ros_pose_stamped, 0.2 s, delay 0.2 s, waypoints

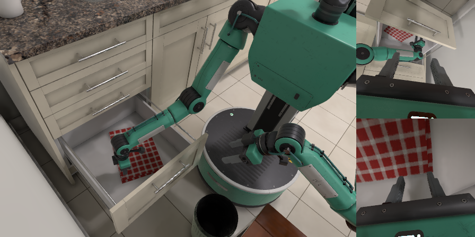R 618 -353 257, 2 0 -100, 37 93 0, 47. L 430 31 677, 22 -57 -79, 95 30 5, 65. Camera 911 163 1353, -51 -40 -76, -71 70 11
right_pose: {position: {x: 0.6183, y: -0.3534, z: 0.2569}, orientation: {x: 0.186, y: 0.982, z: 0.001, w: 0.008}}
right_gripper: {position: 0.0468}
left_pose: {position: {x: 0.4298, y: 0.0310, z: 0.6771}, orientation: {x: 0.566, y: 0.758, z: -0.173, w: 0.275}}
left_gripper: {position: 0.0650}

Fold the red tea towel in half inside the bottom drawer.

right_pose: {position: {x: 0.6173, y: -0.3544, z: 0.2243}, orientation: {x: 0.186, y: 0.983, z: -0.001, w: 0.009}}
left_pose: {position: {x: 0.4305, y: 0.0310, z: 0.6768}, orientation: {x: 0.562, y: 0.761, z: -0.173, w: 0.275}}
